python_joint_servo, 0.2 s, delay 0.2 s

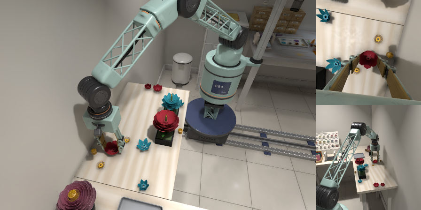R joints 33 56 66 0 58 -35, 862 -532 44, 0 0 -100, 4 -100 0, 70. Torso joints 22. Base. Camera 1278 -208 788, -69 -17 -70, -23 97 0
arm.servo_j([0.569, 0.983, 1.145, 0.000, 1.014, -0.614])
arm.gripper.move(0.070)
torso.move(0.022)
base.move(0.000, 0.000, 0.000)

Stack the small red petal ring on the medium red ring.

arm.servo_j([0.569, 0.957, 1.144, 0.000, 1.041, -0.614])
arm.gripper.move(0.065)
